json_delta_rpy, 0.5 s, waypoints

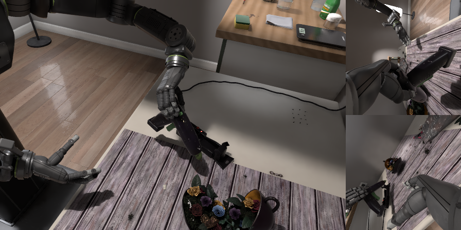R 397 -13 132, 42 91 -4, 78 -39 -49, 81, tips 13 -10 103, 18 89 104, 4 90 105, -11 90 102, -24 88 86. L 565 173 182, 56 -35 -75, 46 89 -8, 39, tips 17 -14 104, 18 -66 106, 4 -64 105, -10 -58 102, -24 -60 92. Camera 690 -278 617, -20 69 -69, 94 34 6

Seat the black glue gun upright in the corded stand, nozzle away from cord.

{"right": {"position": {"x": -0.3, "y": 0.1, "z": 0.0}, "rotation": {"roll": 0.0, "pitch": 0.1, "yaw": -0.4}, "thumb": {"thumb_x": -0.2, "thumb_y": -1.0, "thumb_z": -0.4}, "index": {"index_x": 0.0, "index_y": -0.8, "index_z": 0.1}, "middle": {"middle_x": -0.2, "middle_y": 0.4, "middle_z": -0.2}, "ring": {"ring_x": 0.1, "ring_y": -0.4, "ring_z": 0.8}, "little": {"little_x": -0.1, "little_y": 0.2, "little_z": 0.1}}, "left": {"position": {"x": 82.1, "y": 69.9, "z": -4.4}, "rotation": {"roll": -0.4, "pitch": -0.1, "yaw": 0.3}, "grip": 0.30, "thumb": {"thumb_x": 0.8, "thumb_y": -45.0, "thumb_z": -20.0}, "index": {"index_x": -1.0, "index_y": 31.0, "index_z": -10.1}, "middle": {"middle_x": 1.0, "middle_y": 16.1, "middle_z": -5.1}, "ring": {"ring_x": 0.0, "ring_y": 0.1, "ring_z": 0.0}, "little": {"little_x": 0.1, "little_y": 0.1, "little_z": 0.0}}}
